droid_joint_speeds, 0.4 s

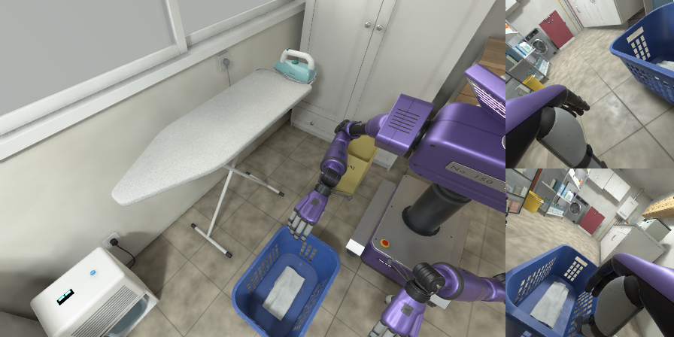R joints -20 31 16 141 16 -46 21, 547 -495 362, 30 -1 -95, 95 0 30, 68, tips 26 33 218, 37 125 219, 7 128 219, -22 128 213, -48 135 191. L joints 35 6 -50 110 -16 -89 49, 662 -5 261, 0 0 -100, -100 0 0, 168, tips 26 18 216, 37 -182 218, 7 -183 219, -22 -184 213, -49 -181 180. Torso joints 72. Camera 1195 -330 1591, -51 -42 -75, -62 78 -1

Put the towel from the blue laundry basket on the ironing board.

[0.67, 0.12, -0.35, -0.25, 0.04, -0.48, 0.05, 0.67, 0.000, 0.010, 0.000, 0.000, -0.001, 0.000, 0.000, -0.002, 0.000, 0.000, -0.002, 0.000, 0.000, -0.011, 0.000, 0.00, 0.00, 0.00, 0.00, 0.00, 0.00, 0.00, 0.00, 0.000, 0.000, 0.000, 0.000, 0.000, 0.000, 0.000, 0.000, 0.000, 0.000, 0.000, 0.000, 0.000, 0.000, 0.000, 0.000]
